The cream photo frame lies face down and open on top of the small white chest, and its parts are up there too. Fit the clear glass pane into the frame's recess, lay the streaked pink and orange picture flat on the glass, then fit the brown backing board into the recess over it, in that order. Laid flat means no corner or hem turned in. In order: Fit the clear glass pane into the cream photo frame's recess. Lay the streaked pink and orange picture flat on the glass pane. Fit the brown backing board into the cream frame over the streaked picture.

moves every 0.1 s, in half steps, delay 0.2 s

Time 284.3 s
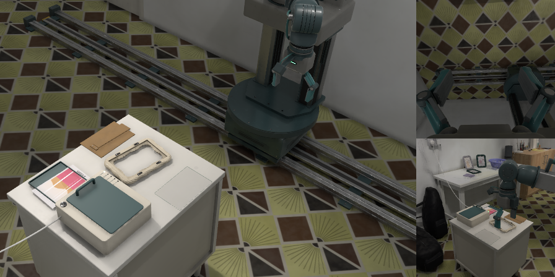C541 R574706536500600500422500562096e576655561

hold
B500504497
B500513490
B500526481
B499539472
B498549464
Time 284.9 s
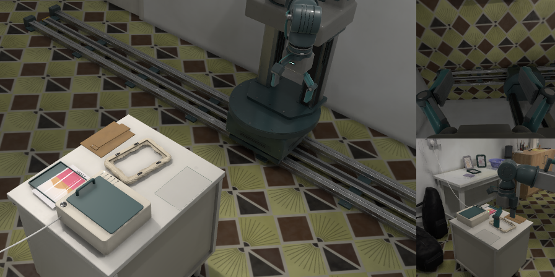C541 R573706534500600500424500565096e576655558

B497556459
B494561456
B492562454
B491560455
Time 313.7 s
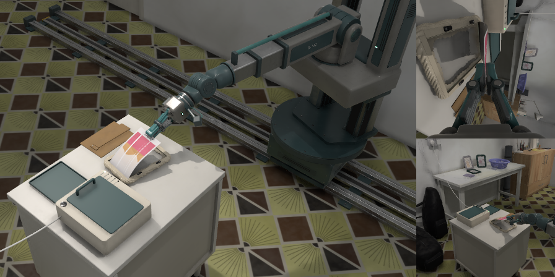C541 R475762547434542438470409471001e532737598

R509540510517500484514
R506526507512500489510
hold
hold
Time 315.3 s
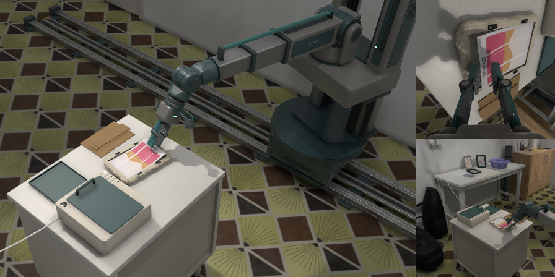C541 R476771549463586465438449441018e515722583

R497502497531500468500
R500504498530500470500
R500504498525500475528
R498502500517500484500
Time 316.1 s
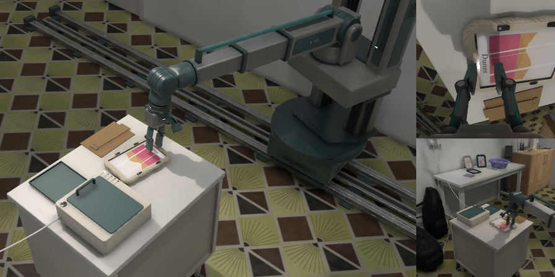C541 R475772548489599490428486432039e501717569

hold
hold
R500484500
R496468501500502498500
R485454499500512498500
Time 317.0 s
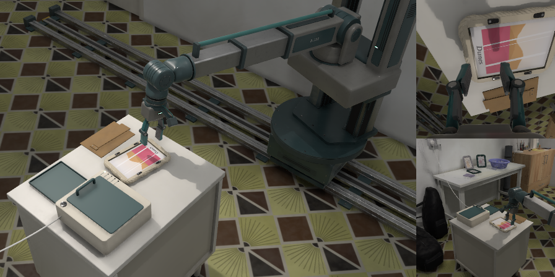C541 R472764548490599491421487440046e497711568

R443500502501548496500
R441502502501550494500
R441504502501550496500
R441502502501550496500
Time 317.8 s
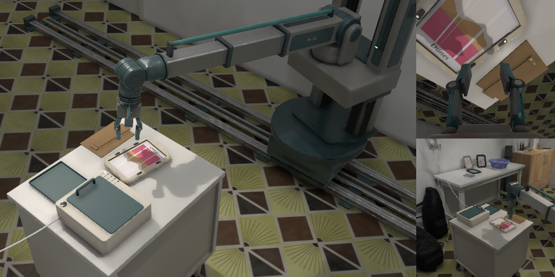C541 R453764549493600497401493492046e477710565

R441502502501548494500
R440504500501550496500
R441504502501550496500
R441504502501550496500
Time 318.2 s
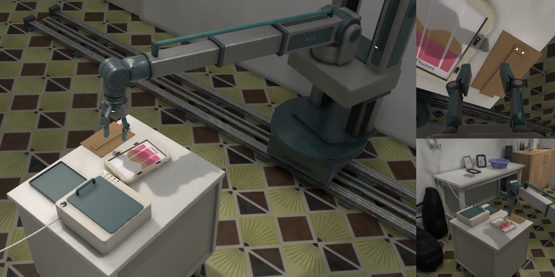C541 R443764549496600499402496520046e466710564

R441502502501550496500
R440502500501548494500
R444504499501546496500
R457516500499536496500
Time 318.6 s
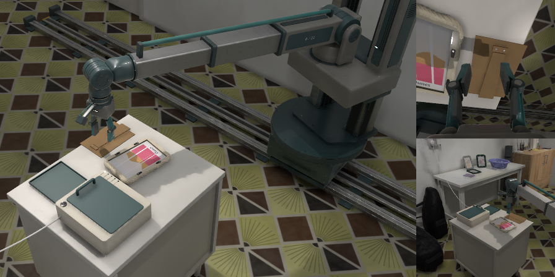C541 R433765549498600500412499548046e454710563

R472526503500524498500
R486524503
R494514501
hold
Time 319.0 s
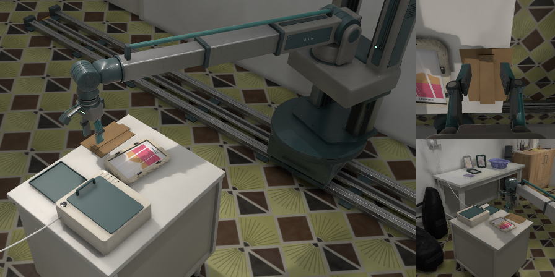C541 R427768550500600500421500562046e448713563

hold
hold
R500510500
R500520498500500500503
R500534498500500500503
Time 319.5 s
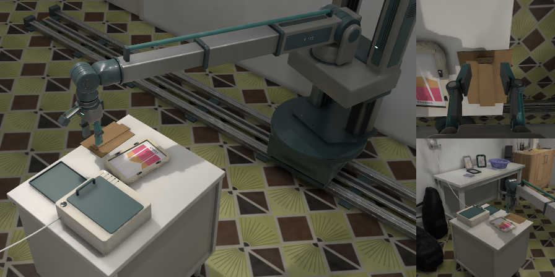C541 R426769550500600500422500562046e448714563

R501540498500500500496
R502540500
R502534500
R500522500
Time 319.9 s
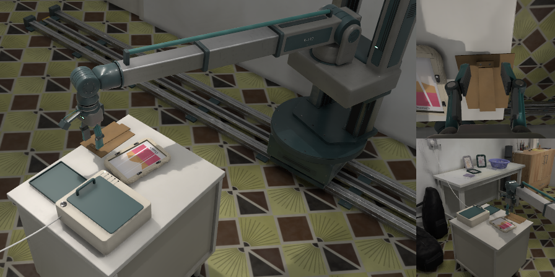C541 R427774549500600500422500562049e448719562

hold
hold
R500504500500500500490
R500504500500500500490
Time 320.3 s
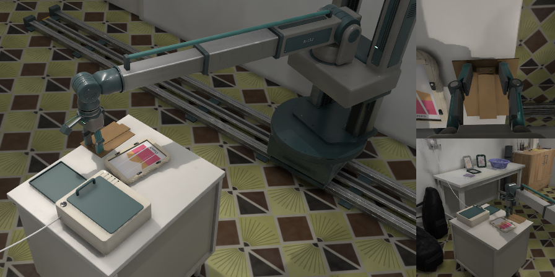C541 R427777549500600500422500562042e448721562

R500506500500500500490
R500506500500500500490
R500506500500500500490
R500506500500500500490
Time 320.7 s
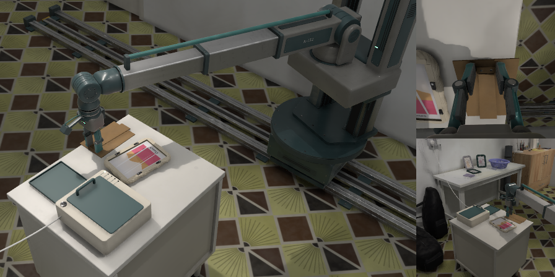C541 R427777549500600500422500562032e448721562

R500506500500500500490
R500506500500500500490
R500506500500500500490
hold
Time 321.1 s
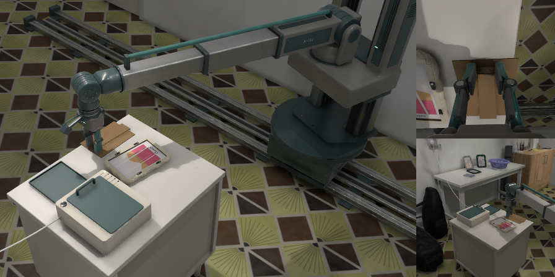C541 R427777549500600500422500562029e448721563

hold
R500490500
R501474498
R510450491501502498500
R522436480
R546448460501506496500
R570470440502510493500
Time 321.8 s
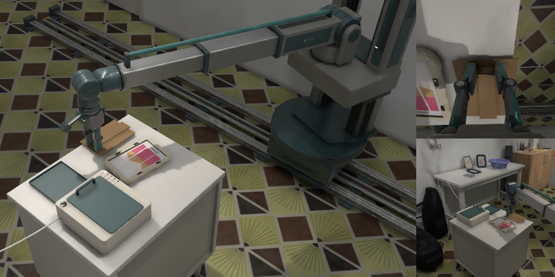C541 R427772549500600500422500563029e449715561

R589488425502514491500
R595494417503514489500
R595496417502514489500
R588502421502514489500
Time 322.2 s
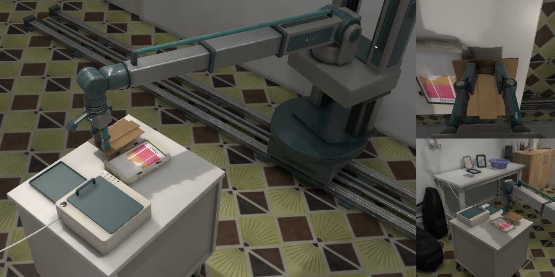C541 R439767539504600501426502567029e458712551

R566514441
R537526466501506496500
R517524486
hold
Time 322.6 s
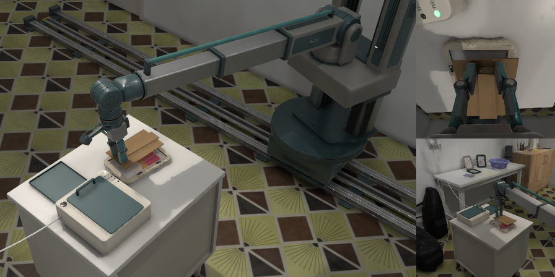C541 R452768527509600501431505572029e467714541

R502506500
hold
hold
hold
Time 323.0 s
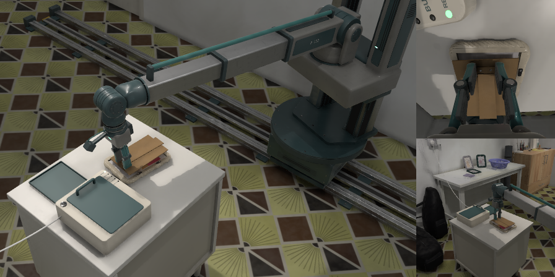C541 R454770526510600501431506572029e467715541

R498504500
R498508500
R496510499
R496508499
R494506499
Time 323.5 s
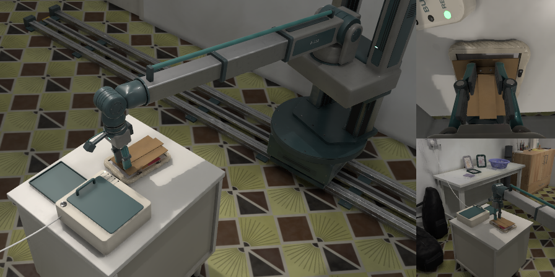C541 R453771526510600501431506572029e467716541

R492504500
R492504502
R494504501
R496504501502500501500
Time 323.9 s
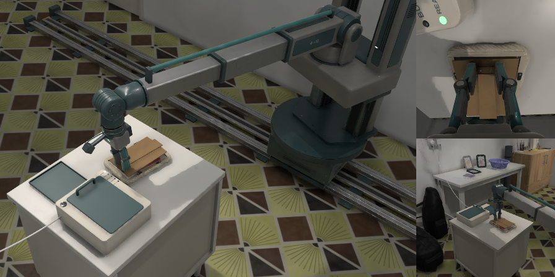C541 R452772526510600501431506572029e466717541

R498504499505500503500
R500504498506500507500
R499504496506500507500
R500504498504500507500
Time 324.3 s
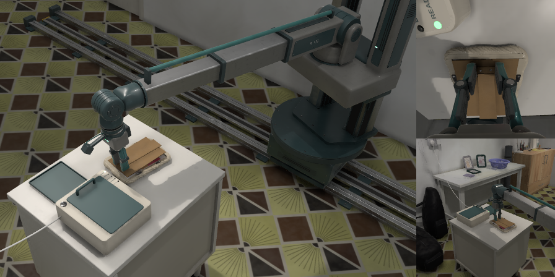C541 R452773526509600503431504573029e466718539

R500502500499500506500
R500502500495500505500
R502502500494500508500
R502504500494500508500
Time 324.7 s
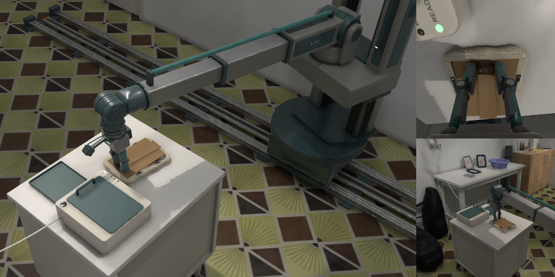C541 R452774525505600504431500573029e468718539

R502504500493500506500
hold
hold
hold
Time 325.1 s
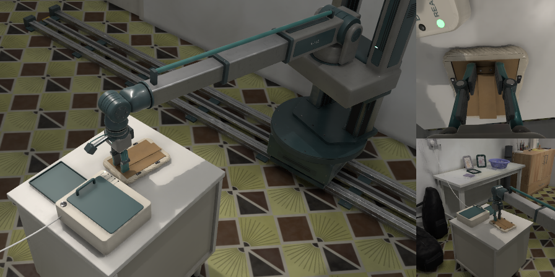C541 R452774525501600500431500573029e471719541

R500502500500500500514
R500502500500500500513
hold
hold
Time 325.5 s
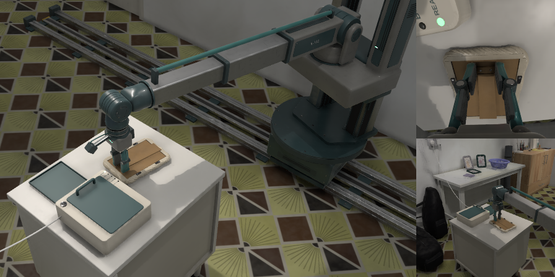C541 R452774525500600500431500573032e471719541

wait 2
R500498500
R500488500
R500474502
R503450505
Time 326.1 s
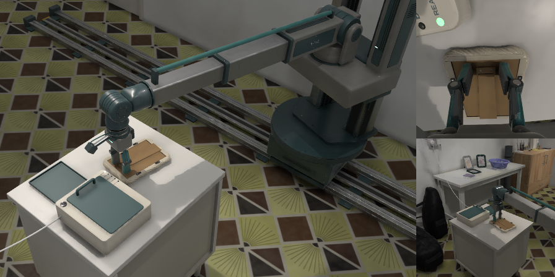C541 R452774525500600500431500573042e471718541

R509432512
R524420529
R536416547
R548418560
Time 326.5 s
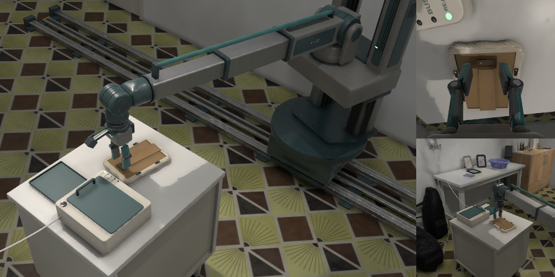C541 R453766527500600500431500573042e472709543

R554420567
R554422567
R551428564
R539442550
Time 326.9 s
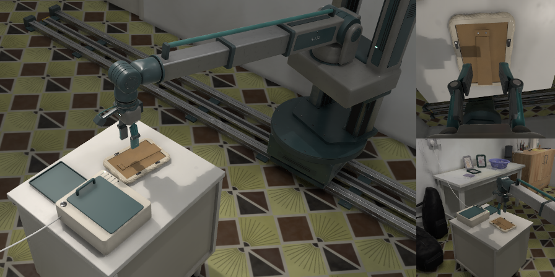C541 R460752536500600500431500573042e481697553

R527460535
R515478519
hold
hold
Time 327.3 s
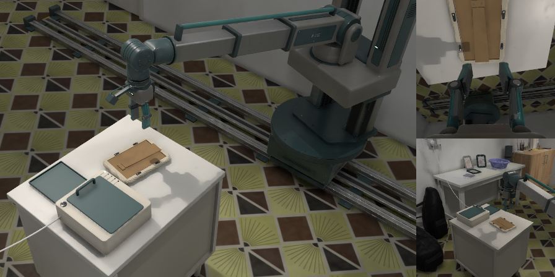C541 R467743544500600500431500573042e486690560

hold
hold
hold
hold
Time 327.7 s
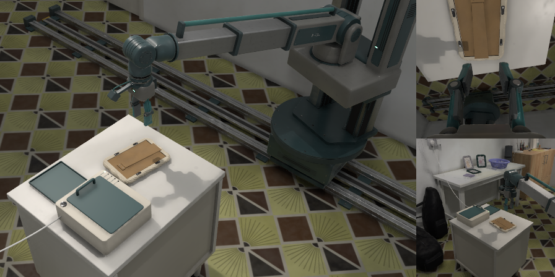C541 R467742545500600500431500573042e486690560

hold
hold
hold
hold
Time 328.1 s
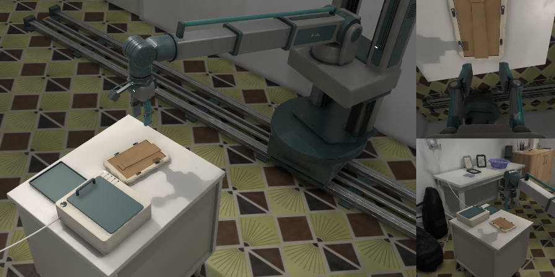C541 R467742545500600500431500573042e486690560

hold
hold
hold
hold
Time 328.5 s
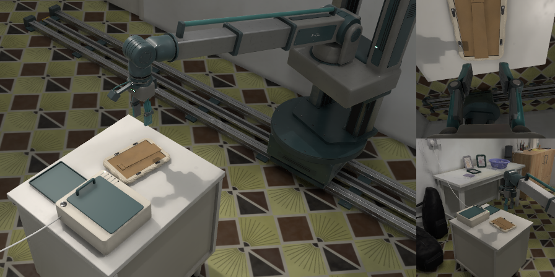C541 R467742545500600500431500573042e486690560

done
